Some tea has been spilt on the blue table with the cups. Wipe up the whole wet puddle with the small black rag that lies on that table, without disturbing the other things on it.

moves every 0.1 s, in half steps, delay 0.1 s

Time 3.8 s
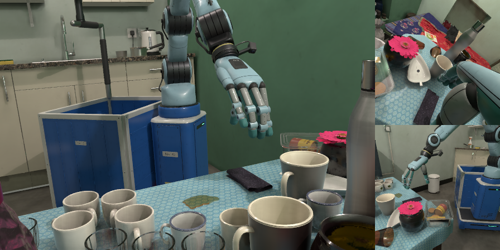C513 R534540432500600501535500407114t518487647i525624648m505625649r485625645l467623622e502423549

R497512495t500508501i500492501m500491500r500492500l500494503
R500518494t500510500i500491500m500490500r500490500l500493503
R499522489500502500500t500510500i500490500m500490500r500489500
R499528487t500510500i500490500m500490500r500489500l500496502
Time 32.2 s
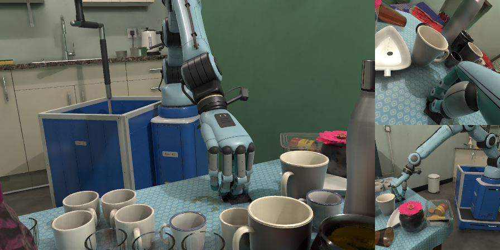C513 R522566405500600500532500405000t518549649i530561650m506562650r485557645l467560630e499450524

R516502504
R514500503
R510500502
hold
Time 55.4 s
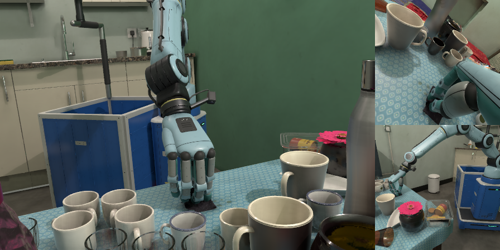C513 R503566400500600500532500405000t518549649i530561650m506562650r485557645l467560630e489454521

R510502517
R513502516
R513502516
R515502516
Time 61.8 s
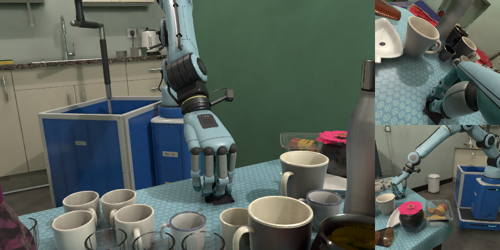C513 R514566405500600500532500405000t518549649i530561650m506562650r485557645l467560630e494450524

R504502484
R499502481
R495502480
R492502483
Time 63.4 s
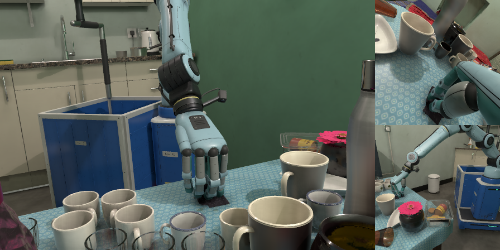C513 R509566404500600500532500405000t518549649i530561650m506562650r485557645l467560630e492451523

R517502504
R522502503
R524502502
R526502502
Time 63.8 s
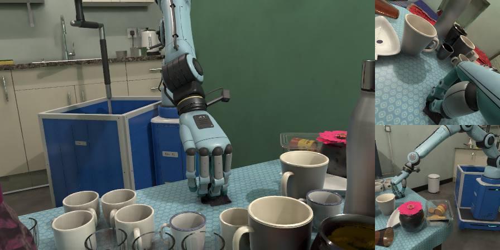C513 R512566405500600500532500405000t518549649i530561650m506562650r485557645l467560630e493450524

R525502500
R522502501
R520502501
R520502503
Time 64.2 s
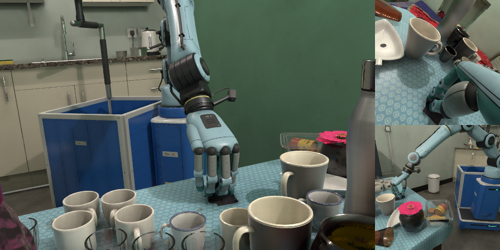C513 R515566405500600500532500405000t518549649i530561650m506562650r485557645l467560630e495450524

R520502503
R520502503
R521502505
R521502505
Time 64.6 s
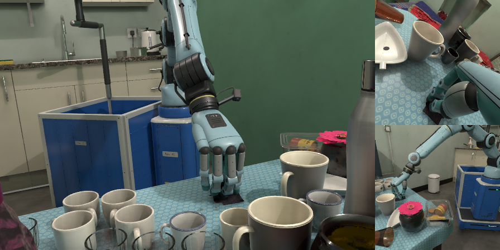C513 R518566406500600500532500405000t518549649i530561650m506562650r485557645l467560630e496450524

R519502505
R519502505
R519502505
R519502505
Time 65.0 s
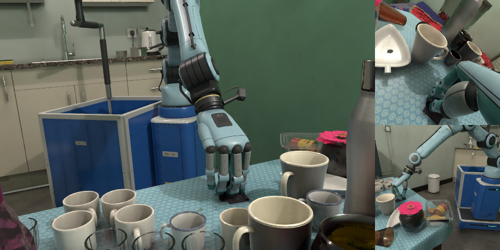C513 R521566406500600500532500405000t518549649i530561650m506562650r485557645l467560630e498450524

R519502505
R519502505
R521502507
R521502507
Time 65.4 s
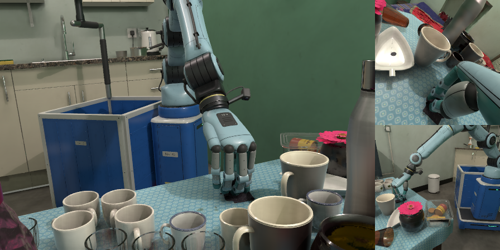C513 R524566407500600500532500405000t518549649i530561650m506562650r485557645l467560630e500449525

R519502507
R517504504
R516504504
R514502503
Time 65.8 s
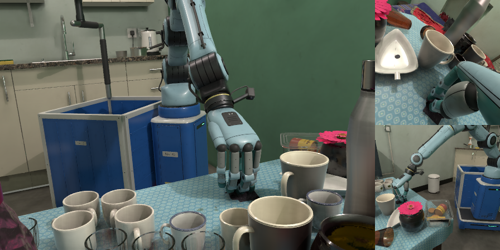C513 R526566408500600500532500405000t518549649i530561650m506562650r485557645l467560630e501449525

hold
R508502502
hold
hold
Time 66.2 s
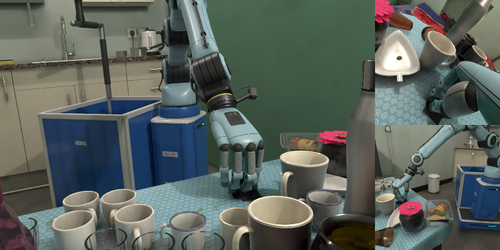C513 R528566408500600500532500405000t518549649i530561650m506562650r485557645l467560630e502449525

hold
R500502500
R499502498
R497502497
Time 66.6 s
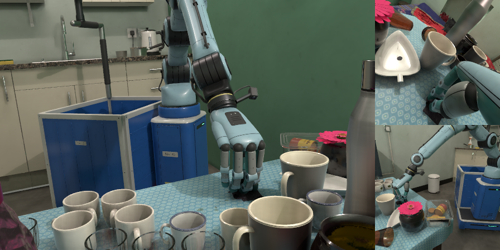C513 R528566408500600500532500405000t518549649i530561650m506562650r485557645l467560630e502449525

R495502495
R490502491
R486502488
R484502490
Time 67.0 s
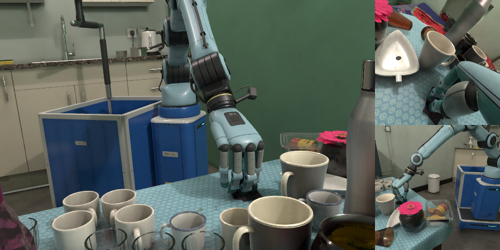C513 R527566407500600500532500405000t518549649i530561650m506562650r485557645l467560630e502449525

R484502490
R484502492
R484502490
R482502489
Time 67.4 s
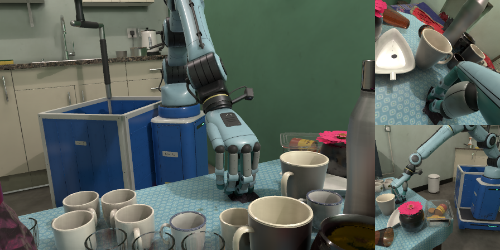C513 R525566406500600500532500405000t518549649i530561650m506562650r485557645l467560630e500450524

R482500489
R484500490
R484500490
R484502490
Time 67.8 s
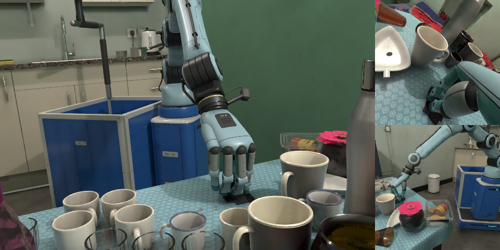C513 R522566404500600500532500405000t518549649i530561650m506562650r485557645l467560630e499451523

R484502492
R484502492
R483502494
R483502494
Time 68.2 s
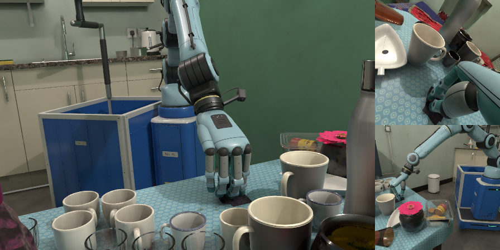C513 R520566403500600500532500405000t518549649i530561650m506562650r485557645l467560630e498452523

R483502494
R483502494
R484502492
R484502490
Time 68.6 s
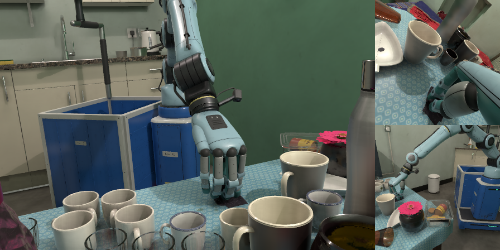C513 R517566402500600500532500405000t518549649i530561650m506562650r485557645l467560630e496452522

R486502490
R488502489
R489500487
R489500485
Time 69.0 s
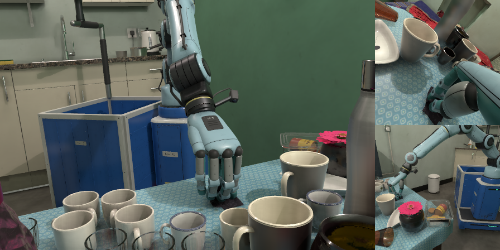C513 R515566401500600500532500405000t518549649i530561650m506562650r485557645l467560630e495453521

R490500483
R490500483
R490500483
R490502483
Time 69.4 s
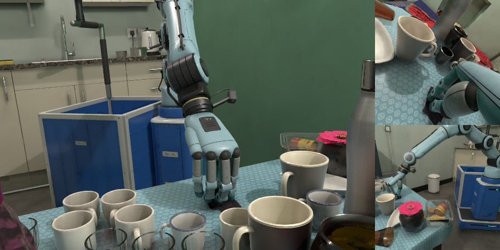C513 R514566398500600501532501405000t518549649i530561650m506562650r485557645l467560630e495455520

R492502483
R492502483
R494502484
R494502482
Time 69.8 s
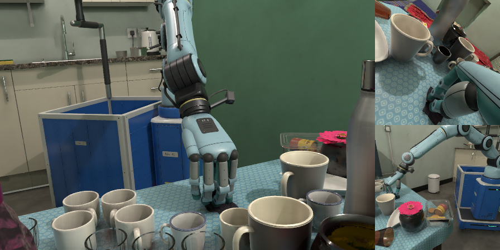C513 R512566396500600501532501405000t518549649i530561650m506562650r485557645l467560630e494457519

R494502482
R494502482
R494502482
R496502484
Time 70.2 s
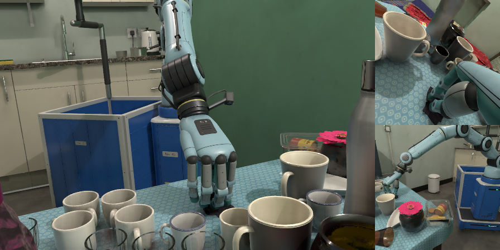C513 R511566393500600501532501405000t518549649i530561650m506562650r485557645l467560630e493460517

R495502486
R492502492
R487502495
R484502500
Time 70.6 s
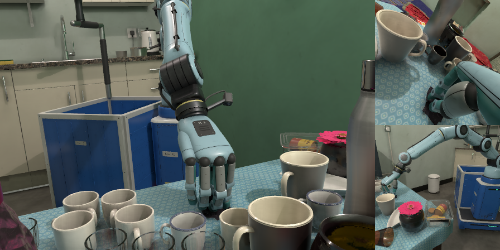C513 R510566391500600500532500405000t518549649i530561650m506562650r485557645l467560630e493462516

R481502501
R481502503
R480502505
R482502506
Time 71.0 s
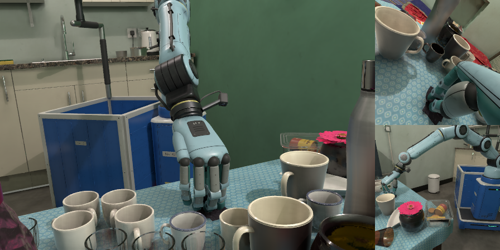C513 R508566391500600500532500405000t518549649i530561650m506562650r485557645l467560630e491462516

R484502506
R484502504
R483502502
R482502499
